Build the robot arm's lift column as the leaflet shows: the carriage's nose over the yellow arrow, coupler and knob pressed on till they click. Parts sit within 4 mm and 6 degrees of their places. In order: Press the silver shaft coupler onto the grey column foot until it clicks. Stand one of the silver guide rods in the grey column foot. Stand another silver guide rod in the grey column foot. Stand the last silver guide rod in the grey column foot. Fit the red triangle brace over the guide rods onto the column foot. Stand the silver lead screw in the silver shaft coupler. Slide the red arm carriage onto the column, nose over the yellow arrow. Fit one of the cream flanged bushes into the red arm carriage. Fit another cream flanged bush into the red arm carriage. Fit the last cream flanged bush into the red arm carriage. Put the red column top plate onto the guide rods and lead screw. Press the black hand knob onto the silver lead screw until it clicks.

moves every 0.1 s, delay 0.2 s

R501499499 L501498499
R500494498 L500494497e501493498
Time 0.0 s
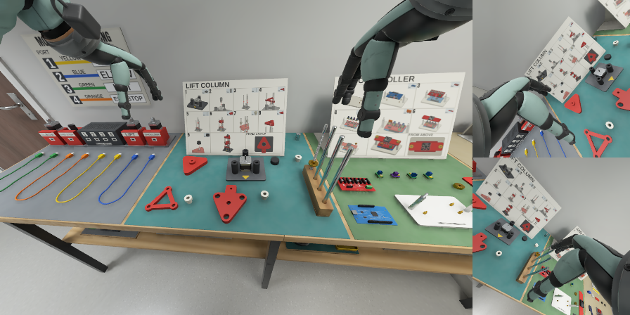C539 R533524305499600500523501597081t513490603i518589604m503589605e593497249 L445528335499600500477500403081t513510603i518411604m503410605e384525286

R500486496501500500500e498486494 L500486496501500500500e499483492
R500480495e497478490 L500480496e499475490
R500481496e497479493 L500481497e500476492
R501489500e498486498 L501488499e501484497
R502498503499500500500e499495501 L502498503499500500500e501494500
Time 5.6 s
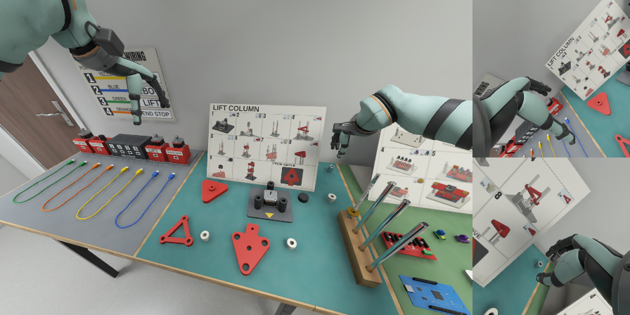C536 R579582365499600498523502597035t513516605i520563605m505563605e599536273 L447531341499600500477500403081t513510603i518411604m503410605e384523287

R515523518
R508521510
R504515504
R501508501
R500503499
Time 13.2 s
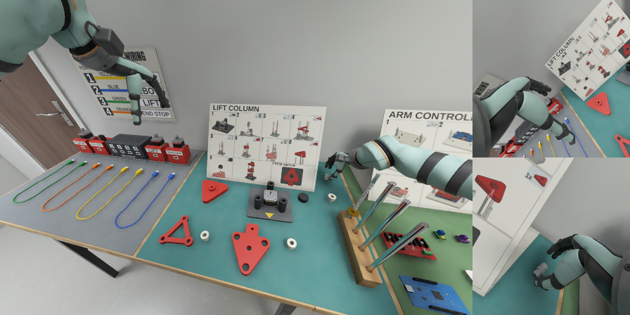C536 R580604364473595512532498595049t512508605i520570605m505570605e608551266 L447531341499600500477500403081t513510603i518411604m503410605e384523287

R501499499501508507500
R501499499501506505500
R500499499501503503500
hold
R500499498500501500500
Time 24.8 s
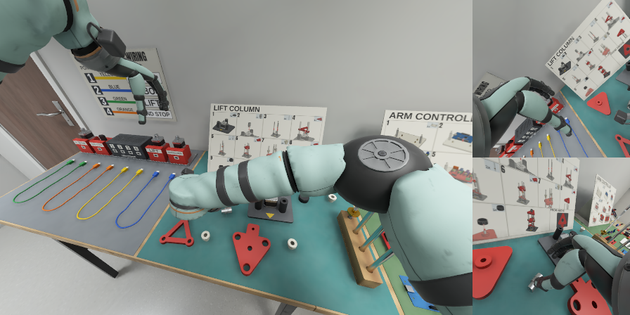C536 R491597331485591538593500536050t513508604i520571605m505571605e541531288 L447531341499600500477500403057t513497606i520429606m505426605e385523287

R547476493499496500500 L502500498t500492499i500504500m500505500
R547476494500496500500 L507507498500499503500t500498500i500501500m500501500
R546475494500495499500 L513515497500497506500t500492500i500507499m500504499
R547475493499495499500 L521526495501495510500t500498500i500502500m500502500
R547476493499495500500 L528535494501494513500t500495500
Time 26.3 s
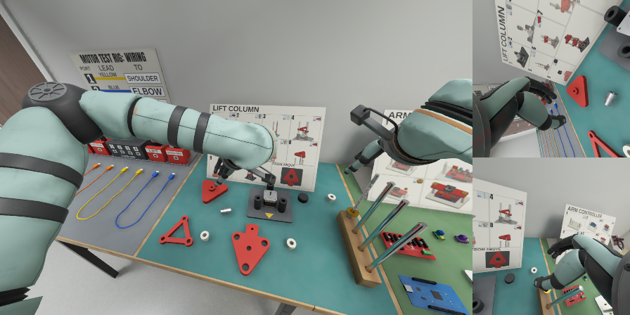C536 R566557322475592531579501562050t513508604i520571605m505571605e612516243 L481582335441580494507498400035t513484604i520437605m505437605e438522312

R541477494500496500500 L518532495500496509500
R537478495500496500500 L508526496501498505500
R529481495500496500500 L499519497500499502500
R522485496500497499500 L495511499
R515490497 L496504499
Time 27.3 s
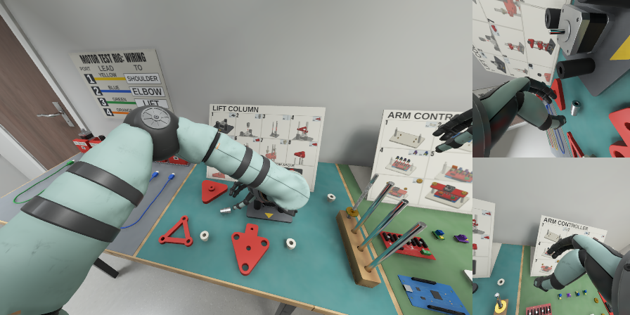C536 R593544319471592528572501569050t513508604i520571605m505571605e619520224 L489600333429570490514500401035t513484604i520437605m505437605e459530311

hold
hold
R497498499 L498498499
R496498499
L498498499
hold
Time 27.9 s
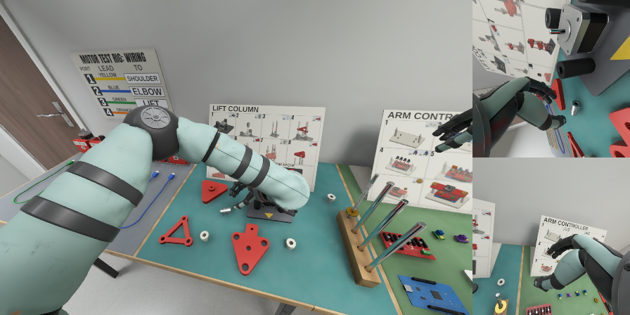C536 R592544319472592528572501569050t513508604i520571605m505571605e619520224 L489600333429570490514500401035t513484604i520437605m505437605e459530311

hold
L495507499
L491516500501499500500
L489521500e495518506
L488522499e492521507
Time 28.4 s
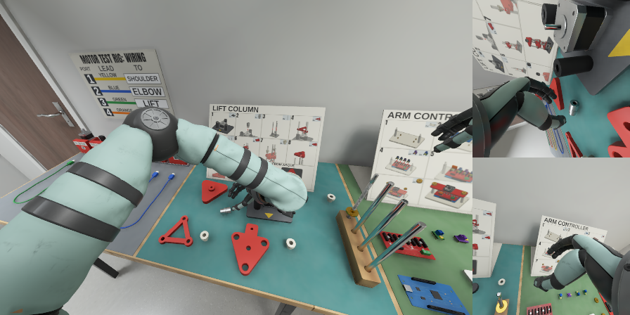C536 R592544319472592528572501569050t513508604i520571605m505571605e619520224 L487604333429570490515500401035t513484604i520437605m505437605e458532312

L490516499
L494508499
L497503498
hold
hold
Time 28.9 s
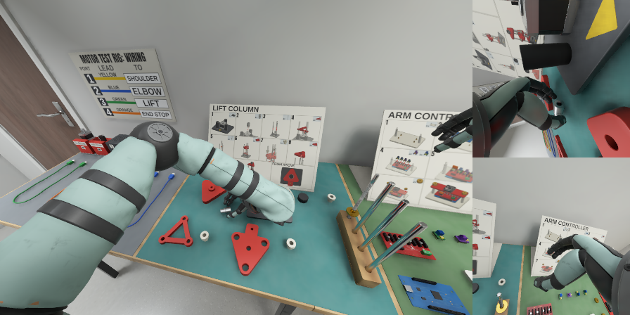C536 R592544318472592528572501569050t513508604i520571605m505571605e619520224 L483612333429570489515500401035t513484604i520437605m505437605e456538314

hold
Lt500498500i500502500m500502500
L499499499500499500500t500495500i500504500m500504500
hold
Lt500496500i500504500m500504500
Lt500497500i500504500m500504500
Lt500497500i500504500m500504500
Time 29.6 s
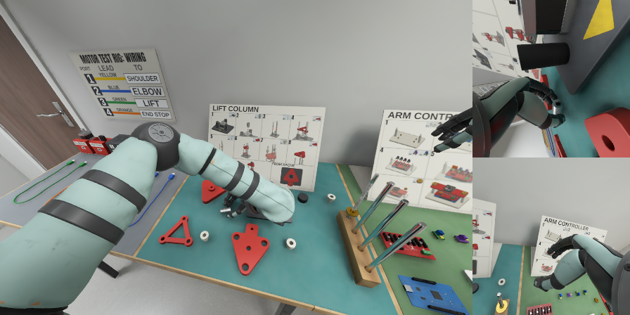C536 R592544318472592528572501569050t513508604i520571605m505571605e619520224 L483612333429570489516500401027t513480604i520441605m505440605e457538314

L498498500t500497500i500504500m500504500
Lt499497500i500504500m500504500
Lt499497500i500504500m500504500
Lt500496500i500504500m500504500
Lt500501500i499499500m500504500
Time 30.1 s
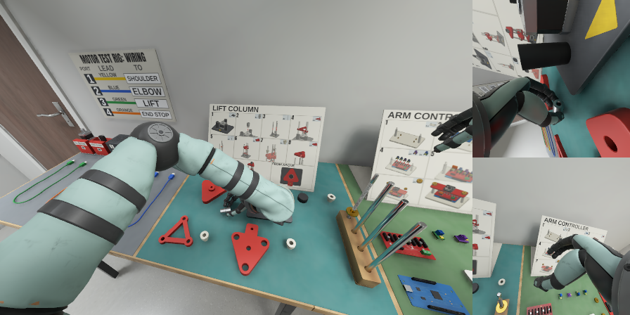C536 R592544318472592528572501569050t513508604i520571605m505571605e619520224 L483612333429570489516500401017t513476604i520446605m505446605e456538314

Lm500504500
Lt501497499i499502499m500499500
Lt501492498i500505499m500501499
Lt501489498i500506499m500503498
Lt501493499i500504500m500503499
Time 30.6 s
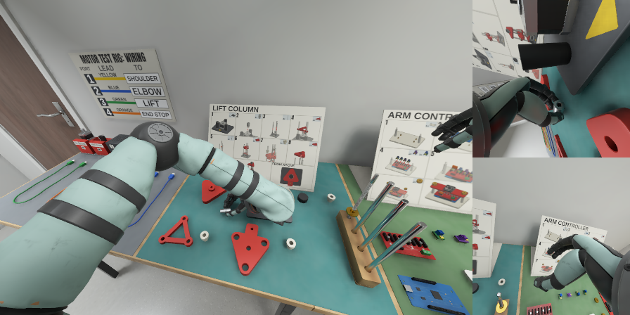C536 R592544318472592528572501569050t513508604i520571605m505571605e619520224 L483612333429570489516500401016t512476604i520447605m505449605e456538314

L499499499t501493499i499504499
Lt502492498i499505498m499504498
Lt502491497i499506498
Lt502489497m500505498
Li499506498
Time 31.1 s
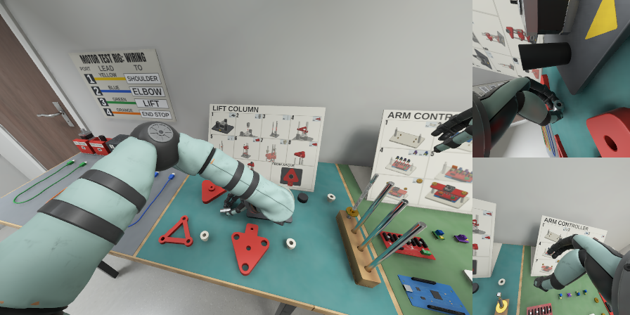C536 R592544319472592528572501569050t513508604i520571605m505571605e619520224 L483612333429570489516500401013t512475604i520448605m505449605e456538314

Lt502489497i499507498
L499498499500500499500
L499491499500501498500
L499484500500501495500
L499483500501502490500
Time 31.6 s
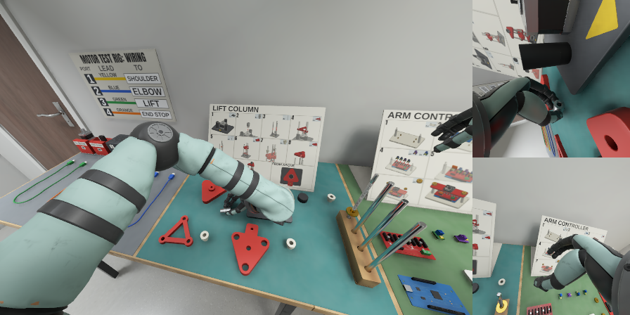C536 R592544319472592528572501569050t513508604i520571605m505571605e619520224 L483611333430570489516500401012t512474604i520448605m506450605e455537314

L498486501501503486500
L498488502501503484500t503488497i498508498
L498489502501503483500e464506504
L499489502501503483500t502491498i498507498m499502500
L499490501501503483500t502490497i499509497m499503499
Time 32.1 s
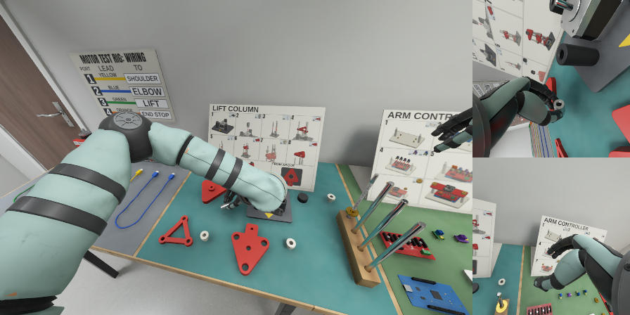C536 R592544318472592528572501569050t513508604i520571605m505571605e619520224 L483604334448585493510499401011t512473604i520448606m506451604e439534316

L498491501501504483500t502491497i499508497m500502499
L498491501501504483500
L498492502501503482500t502489497i498509497
L498493502501503482500
L498495502501503483500
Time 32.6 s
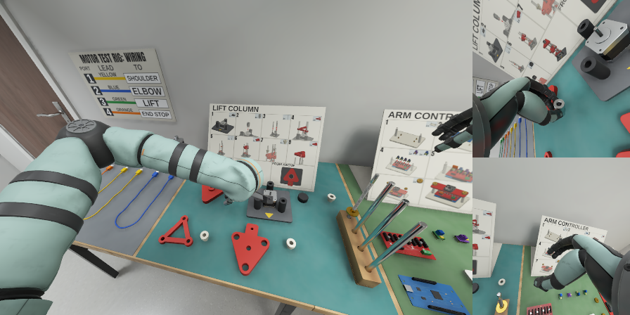C536 R592543318472592528572501569050t513508604i520571605m505571605e620520224 L484600335478598498503498400010t513473604i520448605m505453604e420538314

L499496502500503483500
L499497502500504482500
L499499503500504482500
L499501503499503482500
L499502503499503482500
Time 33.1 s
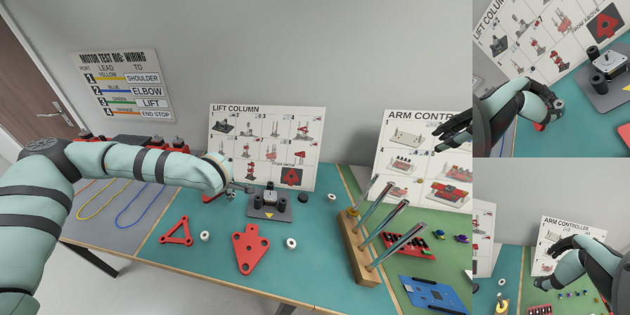C536 R592543318472592528572501569050t513508604i520571605m505571605e620520224 L485599337511599499496499400009t512472604i520447606m505453603e404545309

L499504503499504483500
L499505502499504483500
L499506502498503482500
L500507503498503482500
L500508503498504483500
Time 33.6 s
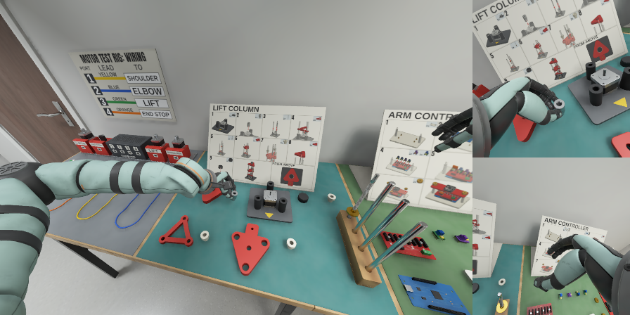C536 R592543318472592528572501569050t513508604i520571605m505571605e620520224 L486601339543590495489499401009t512472604i520447606m505453603e391553302

L500507503498504484500
L500506502499502487500
L500506501499501490500
L500507500499501494500
L500506500500501497500t504491497i498510496m500501499
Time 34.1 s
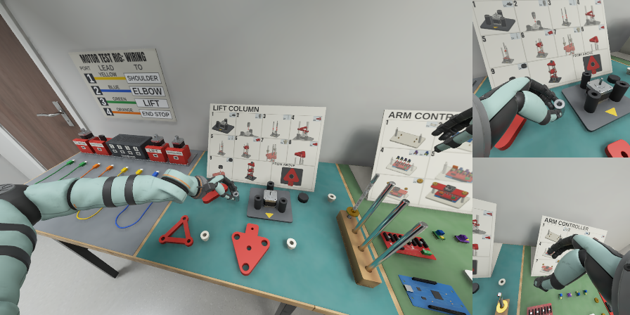C536 R592543318472592528572501569050t513508604i520571605m505571605e620520224 L488605341566575489483500402009t512472604i520447606m505453603e386561297

L500503499
L500500499500500499500
hold
hold
hold
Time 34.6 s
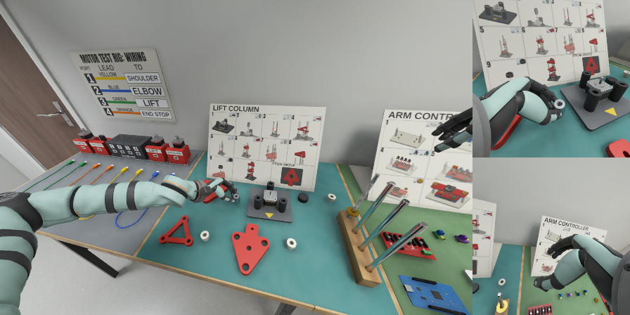C536 R592543318472592528572501569050t513508604i520571605m505571605e620520224 L488608341569571487481501402009t513473604i520448605m505454603e385563296

hold
hold
L501499499
hold
hold
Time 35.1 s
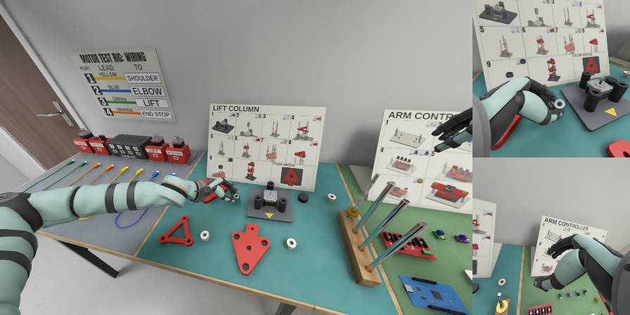C536 R592543319472592528572501569050t513508604i520571605m505571605e620520224 L488608341569571487482501402009t513473604i519448605m505454602e385563296

hold
L500499498500500502500
L500500499500500505500
L500501499500500507500
L500501499500500508500
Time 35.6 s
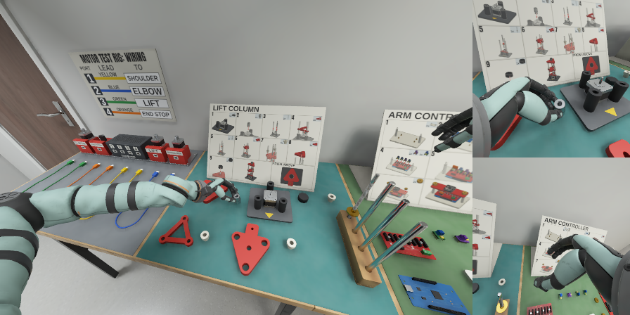C536 R592543319472592528572501569050t513508604i520571605m505571605e620520224 L488608341567573487482500402009t513473604i519448605m505454602e386563297

L500501499500500506500
L500502499t501490497i499509497
L500503499
hold
hold
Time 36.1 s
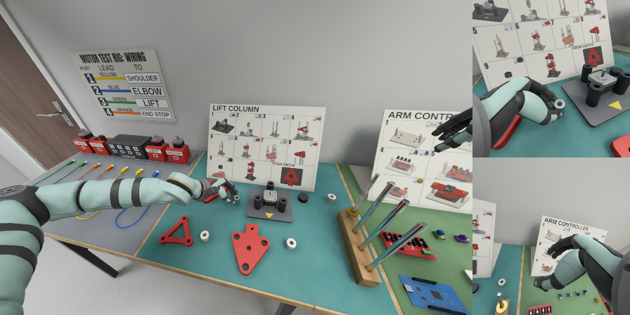C536 R592543318472592528572501569050t513508604i520571605m505571605e620520224 L488610341560579487482498402009t512473604i520448605m505454603e388562299

hold
hold
hold
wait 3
Lt501495499i499505499
L500498498t501500500i500501500
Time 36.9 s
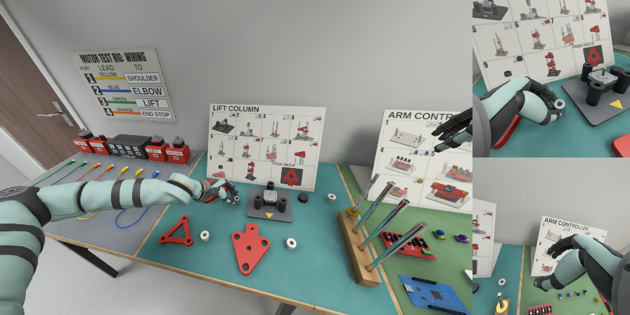C536 R592543319472592528572501569050t513508604i520571605m505571605e620520224 L488610341560579487482498402009t512473604i520448605m505454603e388562299

Lt500501500i500499500m500499500
Lt500502500i500498500m500498500
Lm500497500
Lt500502500i500497500m500496501
Lt500508500i500492500m500489502
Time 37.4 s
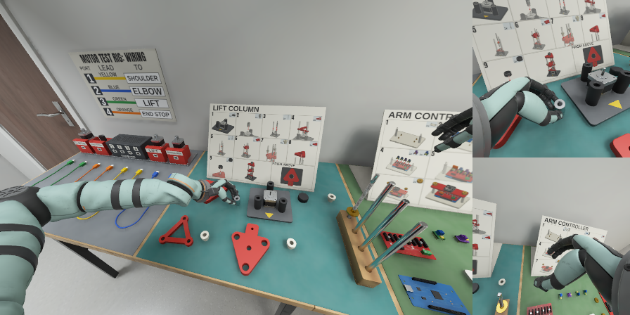C536 R592543318472592528572501569050t513508604i520571605m505571605e620520224 L488610341560579487482498402014t512475604i520446605m505452602e388562299

Lt500509500i500492500m500488502
Lm500490501
Lt501504500
Lm500497501
hold
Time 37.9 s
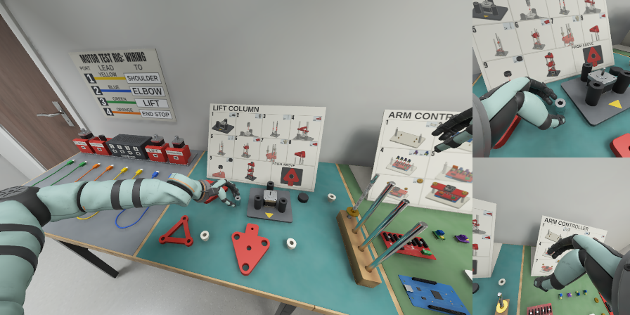C536 R592543318472592528572501569050t513508604i520571605m505571605e620520224 L488610341560579487482498402033t512484604i520437605m505438605e388562299

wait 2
L500498499500500504500
L501498499501500507500
L502497499502500509500
L503497499502500510500
L503497499503500511500
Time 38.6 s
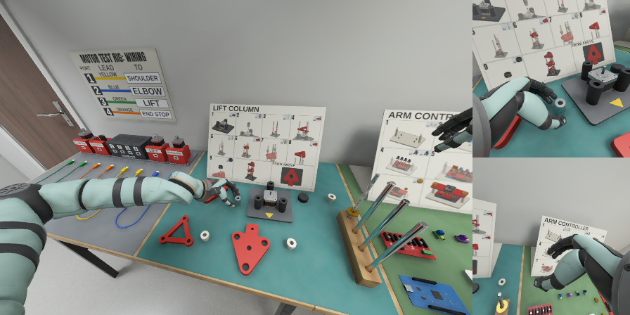C536 R592543319472592528572501569050t513508604i520571605m505571605e620520224 L488610341555583488482498402035t513485604i520437605m505437606e391560301

L502497498503500511500
L502497498502499511500
L503497499502499511500
L503497499503500511500
L502498498503500511500
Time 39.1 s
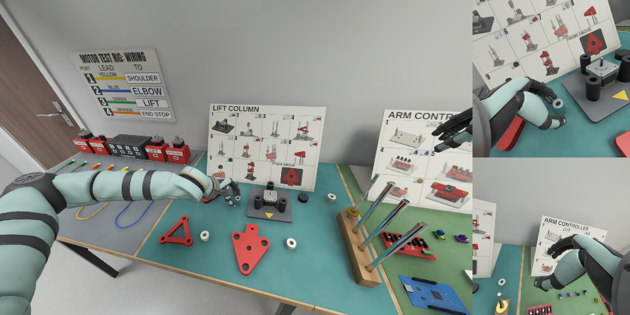C536 R592543318472592528572501569050t513508604i520571605m505571605e620520224 L489610341536593492483499401035t513485604i520437605m505437606e398557306

L502498499502500511500
L503497499502500511500
L503497498502500511500
L502498499502500511500
L502498499502500510500
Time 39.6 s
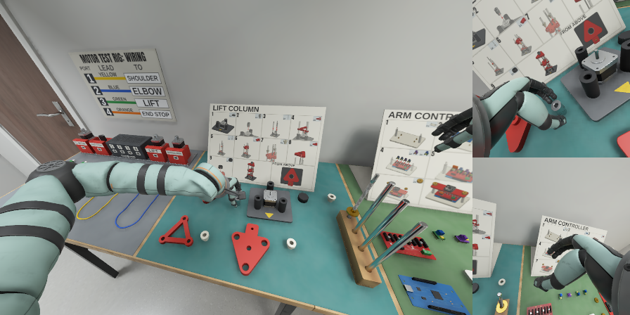C536 R592543318472592528572501569050t513508604i520571605m505571605e620520224 L490609341516599497483499401035t513485604i520437605m505437606e406554311

L502499498502500509500
L501499499502500507500
L500500499501500504500
hold
hold
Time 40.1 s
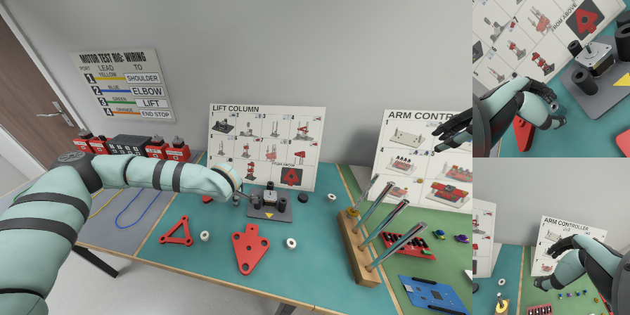C536 R592543318472592528572501569050t513508604i520571605m505571605e620520224 L491609341500600500483500401035t513485604i520437605m505437606e413552314

hold
Lt500495500i500506500m500506500
hold
Lt500495500i500506500m500506500
Lt500496500i500506500m500506500
Lt500496500i500506500m500506500
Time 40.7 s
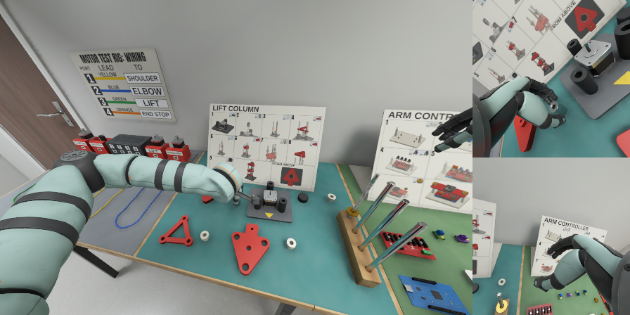C536 R592543318472592528572501569050t513508604i520571605m505571605e620520224 L491609341499600500483500401026t513481604i520442606m505442606e413552314

Lt500496500i500506500m500506500
Lt500496500i500506500m500506500
Lt500498500i500503500m500506500
Lt500497499i499502499m500502499
Lt500492498i499504498m500502498
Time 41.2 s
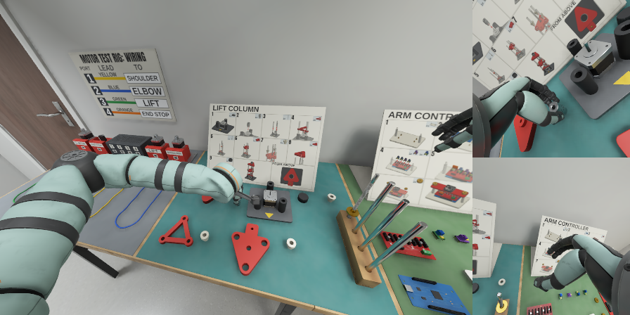C536 R592543318472592528572501569050t513508604i520571605m505571605e620520224 L491609341499600500483500401015t513477605i521449606m506450606e413552314

Lt501488497i499505498m499504497
Lt501487496i499506498m499505497
Li499507498m500506497
L500494499m500506498
L500485499
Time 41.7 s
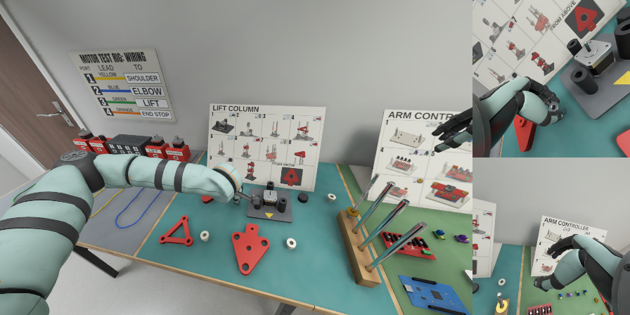C536 R592543318472592528572501569050t513508604i520571605m505571605e620520224 L491609341499600500483500401013t513475604i520450605m505450605e413552314

L505474498t501488497
L513464498
L522461498
L531462497
L536469497
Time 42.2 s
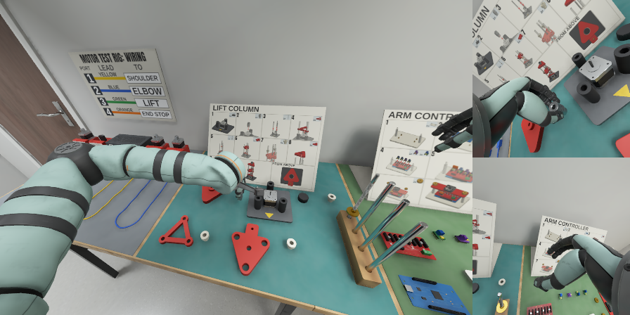C536 R592543318472592528572501569050t513508604i520571605m505571605e620520224 L495597340499600500483500401012t513476604i521451606m505451606e419543315

L539479497
L535490497
L526501497
L515507498
L506508499
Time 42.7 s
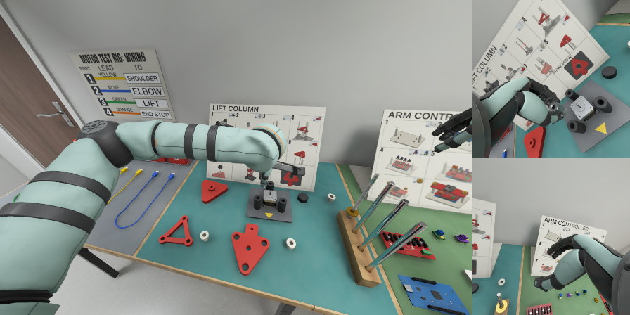C536 R592544318472592528572501569050t513508604i520571605m505571605e619520224 L514586339499600500483500401012t513475604i521451606m505451606e437538316

L500506499
L499502499
hold
hold
hold
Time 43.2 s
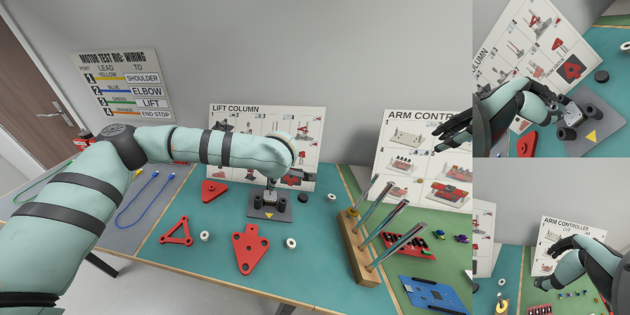C536 R592543318472592528572501569050t513508604i520571605m505571605e620520224 L518590339499600500483500401012t513475604i521451606m505451606e439540317

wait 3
L498498499
hold
L498498499
hold
hold
L499499499
L499501500
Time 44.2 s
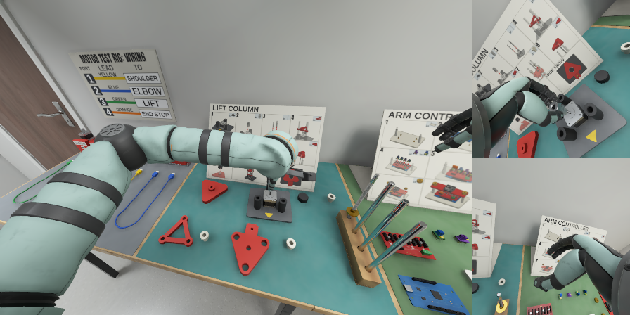C536 R592543318472592528572501569050t513508604i520571605m505571605e619520224 L517590339499600500483500401012t513475604i521451606m505451606e439540317

L499503501
L499504500
L499504499
L499504499
L499504499
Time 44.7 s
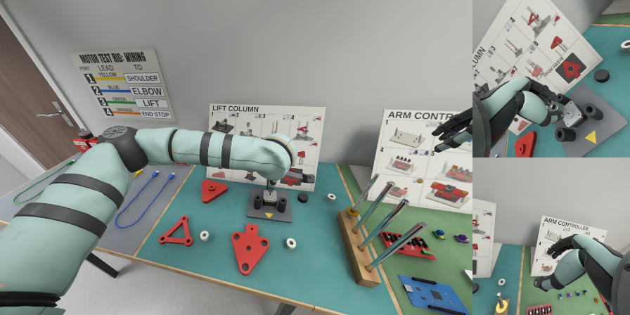C536 R592543318472592528572501569050t513508604i520571605m505571605e619520224 L517592339499600500483500401012t513475604i521451606m505451606e439541317

L499504499
L498504499
L498504499
L499503499
hold
